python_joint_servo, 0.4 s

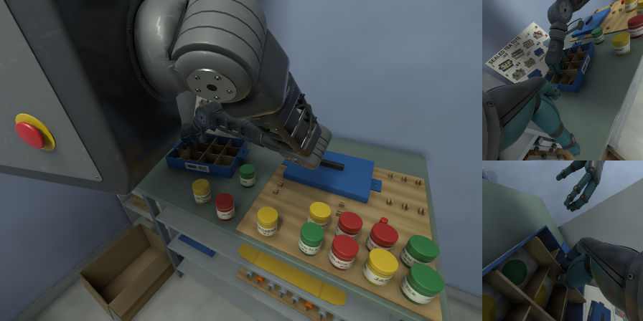R joints 36 27 -69 102 44 -44 -32, 450 63 56, 38 9 -92, -2 100 10, 0, tips 15 40 124, 22 52 125, 7 51 125, -10 43 56. L joints -44 61 11 142 53 -49 -7, 303 246 114, 0 0 -100, -71 71 0, 96, tips 15 12 123, 21 -106 124, 4 -106 125, -13 -107 122. Torso joints 410. Base. Camera -242 -350 532, 77 23 -59, 26 -97 -5
right.servo_j([0.631, 0.476, -1.211, 1.786, 0.764, -0.762, -0.563])
right.gripper.move(0.000)
right.move_thumb(0.015, 0.040, 0.124)
right.move_index(0.022, 0.052, 0.125)
right.move_middle(0.007, 0.051, 0.125)
right.move_ring(-0.010, 0.043, 0.056)
left.servo_j([-0.767, 1.063, 0.191, 2.484, 0.921, -0.864, -0.123])
left.gripper.move(0.096)
left.move_thumb(0.015, 0.012, 0.123)
left.move_index(0.021, -0.106, 0.124)
left.move_middle(0.004, -0.106, 0.125)
left.move_ring(-0.013, -0.107, 0.122)
torso.move(0.410)
base.move(0.000, 0.000, 0.000)

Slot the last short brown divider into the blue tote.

right.servo_j([0.620, 0.472, -1.218, 1.763, 0.761, -0.738, -0.576])
right.move_thumb(0.022, 0.068, 0.110)
right.move_index(0.020, 0.037, 0.119)
right.move_middle(0.005, 0.037, 0.115)
right.move_ring(-0.010, 0.043, 0.055)
